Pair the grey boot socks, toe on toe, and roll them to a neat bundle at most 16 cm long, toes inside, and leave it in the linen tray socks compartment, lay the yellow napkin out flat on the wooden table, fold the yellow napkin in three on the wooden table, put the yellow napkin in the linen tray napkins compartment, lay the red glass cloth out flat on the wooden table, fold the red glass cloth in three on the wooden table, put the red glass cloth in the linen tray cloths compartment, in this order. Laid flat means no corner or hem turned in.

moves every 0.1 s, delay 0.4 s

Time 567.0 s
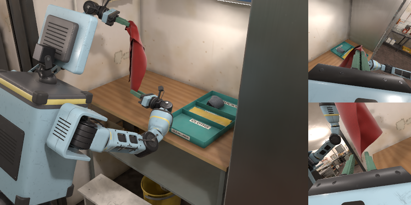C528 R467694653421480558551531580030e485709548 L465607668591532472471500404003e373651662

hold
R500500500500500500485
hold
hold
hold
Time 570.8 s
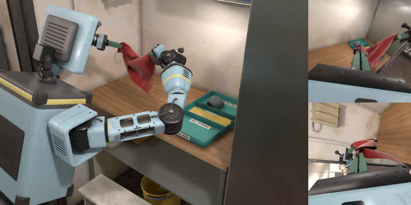C528 R492636635451520585548587507002e512659519 L452639676596528509509501400003e349682669

R496469504490505504500 L502518495500495499500
R494472504491504504500 L502516495500495499500
R495476504492504504500 L502515495500496500500
R496481504494503503500 L502512497500497500500
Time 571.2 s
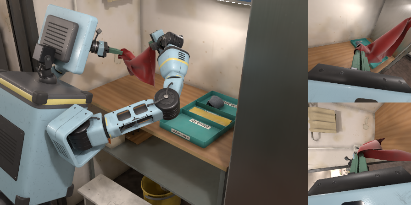C528 R491620636457532584542590487002e508645523 L453649674595527517517500402003e347688668

R497486503495502501500 L502508498500498500500
R499493502 L501504499
R500497501500501500500
hold
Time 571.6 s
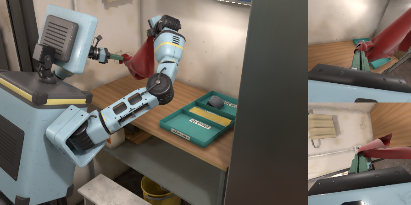C528 R489609637460541582535589473002e502632530 L453656672594527523524500403003e346693666

R500500499
L500500500
hold
hold
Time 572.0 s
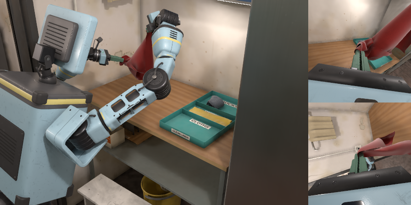C528 R489606638461543581534589469002e499628533 L454657672593527524525500403003e346695665

hold
hold
hold
hold
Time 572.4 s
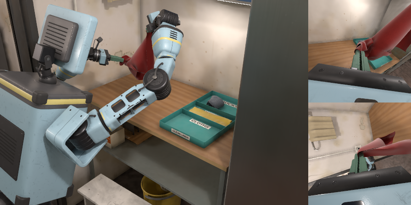C528 R488606638461543581535589470002e499629533 L454657672593527524525500403003e346695665

hold
hold
hold
hold
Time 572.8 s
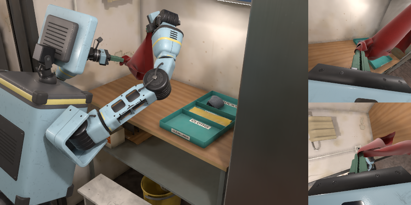C528 R489606638461543581535589470002e499629533 L454657672593527524525500403003e346695665

hold
hold
hold
hold
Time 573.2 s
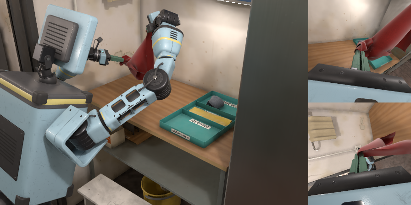C528 R489606638461543581535589470002e499629533 L454657672593527524525500403003e346695665

hold
hold
hold
hold
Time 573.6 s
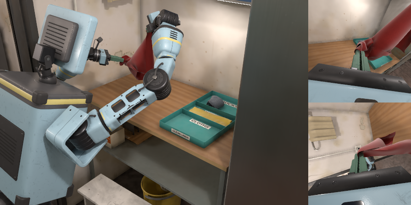C528 R489606638461543581535589470002e499629533 L454657672593527524525500403003e346695665

hold
hold
hold
hold
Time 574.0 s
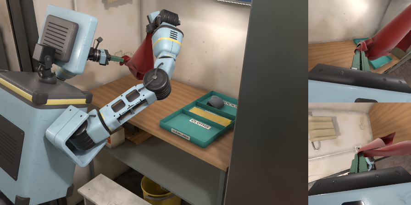C528 R489606638461543581535589470002e499629533 L454657672593527524525500403003e346695665

hold
hold
L499501500500500500514
L498501499500500500527
L497502498
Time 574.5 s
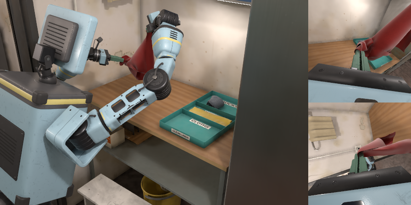C528 R489606638461543581535589470002e499629533 L454657672593527524525500403003e346695665

L496503497500500499511
L494505495500502497500
L492506492501504494503
L492507491501504493500
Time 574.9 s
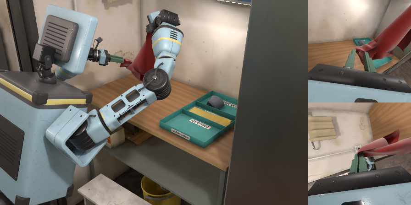C528 R489606638461543581535589470002e499629533 L453657672593527524525500403030e346695665

L492508491501504494500
L493507492501504495500
L495506492501503496500
L496505493501502497500
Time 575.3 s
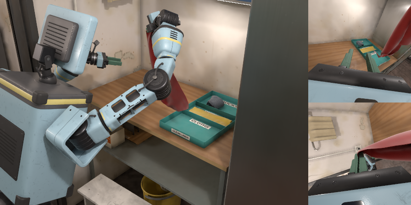C528 R489606638461543581534589470002e499629533 L450660669596521521521500402039e341699664

L497504496501501498504
L499502498
L500501499
L500500500500501500497
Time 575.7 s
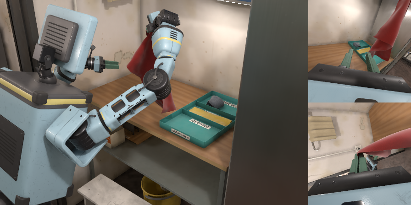C528 R489606638461543581535589470002e499629533 L448663665598514516516500401039e335704662

hold
hold
hold
hold
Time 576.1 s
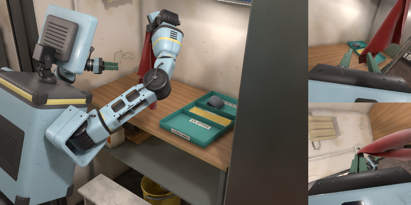C528 R489606638461543581535589470002e499629533 L447664664598512516516500401043e334706661

hold
hold
L500500499
hold
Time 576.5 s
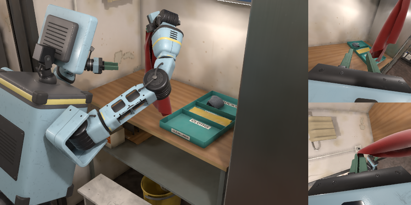C528 R489606638461543581535589470002e499629533 L447664665598512515515500401040e334706661

hold
hold
hold
hold
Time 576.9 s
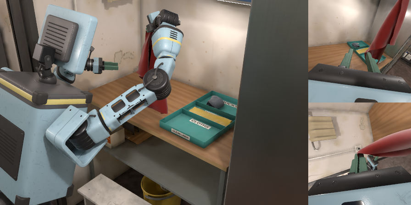C528 R489606638461543581535589470002e499629533 L447663664598512515515500401040e334706661

hold
hold
hold
hold
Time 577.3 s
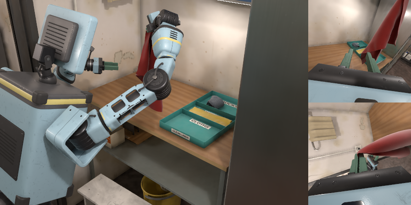C528 R489606638461543581535589470002e499629533 L447663664598512515515500401040e334706661

hold
hold
hold
hold
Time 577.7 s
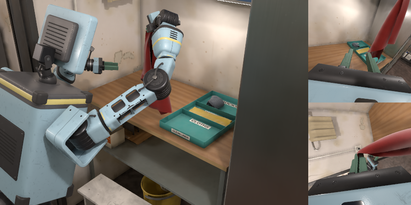C528 R489606638461543581535589470002e499629533 L447664664598512515515500401040e334706661

hold
hold
hold
hold
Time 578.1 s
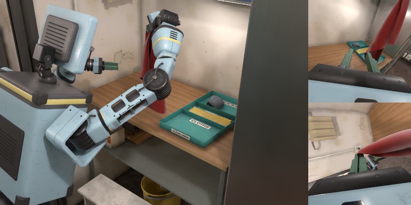C528 R489606638461543581535589470002e499629533 L447664664598512515515500401040e334706661

hold
hold
hold
hold
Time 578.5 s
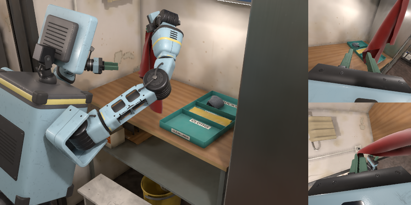C528 R489606638461543581535589470002e499629533 L447664664598512515515500401040e334706661

hold
hold
hold
hold
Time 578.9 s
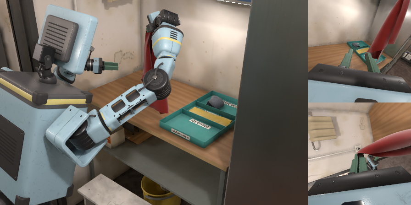C528 R489606638461543581535589470002e499629533 L447663664598512515515500401040e334706661

hold
hold
hold
hold
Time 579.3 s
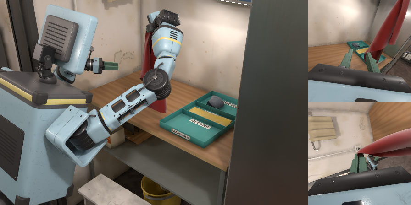C528 R489606638461543581535589470002e499629533 L447663664598512515515500401040e334706661

hold
hold
hold
hold
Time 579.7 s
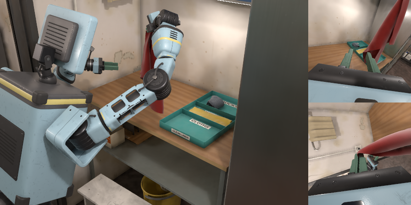C528 R489606638461543581535589470002e499629533 L447664664598512515515500401040e334706661

hold
hold
hold
hold
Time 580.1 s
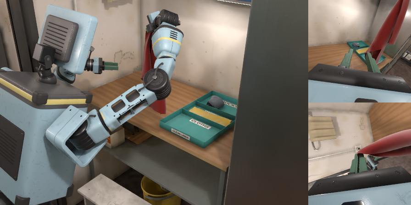C528 R489606638461543581535589470002e499629533 L447663664598512515515500401040e334706661

hold
hold
hold
hold
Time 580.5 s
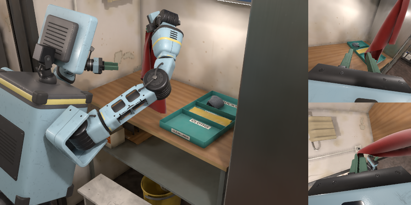C528 R489606638461543581535589470002e499629533 L447664664598512515515500401040e334706661

hold
hold
hold
hold
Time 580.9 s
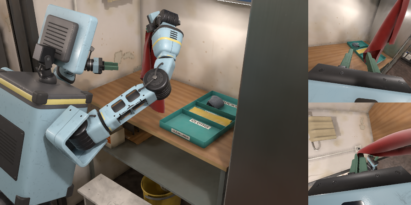C528 R489606638461543581535589470002e499629533 L447663664598512515515500401040e334706661

hold
hold
hold
hold
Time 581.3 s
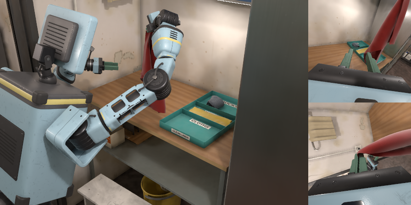C528 R489606638461543581535589470002e499629533 L447663664598512515515500401040e334706661

hold
hold
hold
hold
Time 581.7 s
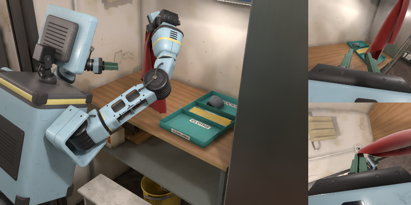C528 R489606638461543581535589470002e499629533 L447663664598512515515500401040e334706661

hold
hold
hold
hold
